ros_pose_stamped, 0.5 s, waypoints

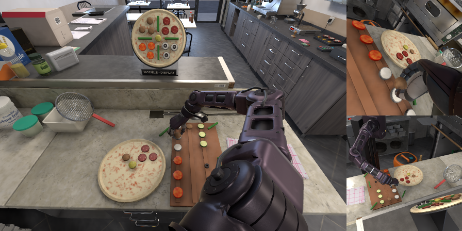R 385 -410 66, 0 0 -100, 44 90 0, 28, tips 13 19 104, 20 60 105, 5 60 105, -8 34 48, -18 34 44. Base. Head -48 44. Camera 104 -66 630, 48 -53 -70, -75 -67 0
pose: {position: {x: 0.3853, y: -0.4104, z: 0.0658}, orientation: {x: -0.227, y: -0.974, z: 0.002, w: 0.000}}
gripper: {position: 0.0283}
thumb: {thumb_x: 0.0129, thumb_y: 0.0187, thumb_z: 0.1041}
index: {index_x: 0.0199, index_y: 0.0596, index_z: 0.1052}
middle: {middle_x: 0.0055, middle_y: 0.0596, middle_z: 0.1050}
ring: {ring_x: -0.0079, ring_y: 0.0340, ring_z: 0.0478}
little: {little_x: -0.0179, little_y: 0.0339, little_z: 0.0437}
base: {forward: 0.0000, left: 0.0000, turn_left: 0.000}
head: {pan: -0.843, tilt: 0.775}

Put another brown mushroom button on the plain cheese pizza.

pose: {position: {x: 0.4503, y: -0.3054, z: 0.0666}, orientation: {x: -0.188, y: -0.982, z: -0.002, w: -0.001}}
gripper: {position: 0.0137}
thumb: {thumb_x: 0.0136, thumb_y: 0.0303, thumb_z: 0.1015}
index: {index_x: 0.0189, index_y: 0.0522, index_z: 0.1036}
middle: {middle_x: 0.0054, middle_y: 0.0534, middle_z: 0.1032}
ring: {ring_x: -0.0089, ring_y: 0.0350, ring_z: 0.0468}
little: {little_x: -0.0179, little_y: 0.0349, little_z: 0.0427}
